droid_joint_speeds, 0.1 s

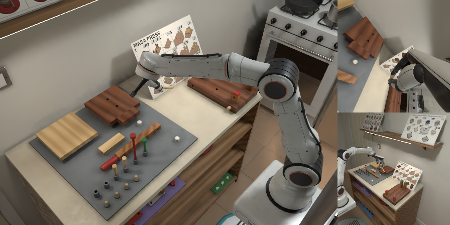R joints -21 21 85 -67 72 20, 701 78 213, -10 -49 -87, 98 -17 -1, 2, tips 21 51 176, 22 83 178, 9 64 89, -14 61 79, -31 60 73. Torso joints 480. Base. Camera -51 762 1070, 50 -50 -71, -70 -71 1

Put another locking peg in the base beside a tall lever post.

[0.21, 0.08, 0.21, -0.25, -0.33, -0.12, 1.00, 0.000, 0.000, 0.000, 0.000, 0.000, 0.000, 0.000, 0.000, 0.000, 0.000, 0.000, 0.000, 0.000, 0.000, 0.000, 0.000, 0.000, 0.000, 0.00]
